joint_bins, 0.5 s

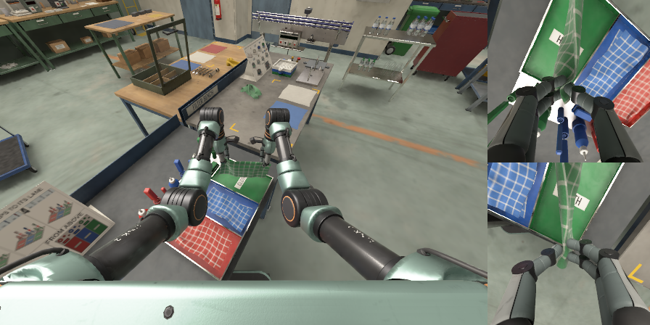R joints 42 -14 63 -4 -108 9, 599 -95 179, -6 11 -99, 100 0 -6, 6, tips 0 -18 148, 12 5 144, -12 4 145. L joints 42 -15 62 -5 -108 9, 602 87 182, -5 -11 -99, -100 0 5, 0, tips 0 1 145, 12 -11 147, -12 -12 146. Torso joints 860. Base. Head 0 52. Camera 131 0 774, 61 0 -79, 0 -100 0

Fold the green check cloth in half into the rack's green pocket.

130 129 126 128 133 142 11 128 128 128 128 128 128 128 128 128 133 127 117 128 144 114 0 128 128 128 128 128 128 128 128 128 128 128 128 128 128 128
